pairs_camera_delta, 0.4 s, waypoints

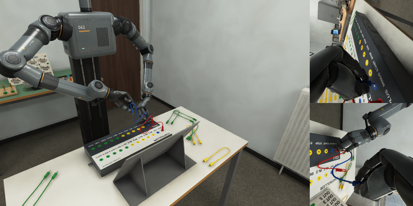R -136 34 1032, 68 73 8, 36 -43 83, 4, tips 17 38 123, 25 59 124, 6 58 125, -14 43 56. L -61 102 1234, 34 94 0, 71 -26 66, 5, tips 16 -32 124, 24 -52 125, 6 -54 124, -14 -42 56. Base. Camera 763, 2 -89 -46

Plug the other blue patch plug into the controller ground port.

R: position x=+3 y=+6 z=+7 rotation rx=+0.0 ry=+0.0 rz=+0.0 grip=-4 thumb thumb_x=+0 thumb_y=+10 thumb_z=-3 index index_x=+0 index_y=-4 index_z=-1 middle middle_x=+0 middle_y=-5 middle_z=-2 ring ring_x=+0 ring_y=+0 ring_z=+1 | L: position x=+7 y=+5 z=-6 rotation rx=+0.1 ry=+0.0 rz=+0.0 grip=-5 thumb thumb_x=+2 thumb_y=-13 thumb_z=-4 index index_x=-1 index_y=+7 index_z=-3 middle middle_x=+0 middle_y=+4 middle_z=-2 ring ring_x=+0 ring_y=+1 ring_z=+0 | base forward=+0 left=+0 turn_left=+0.0
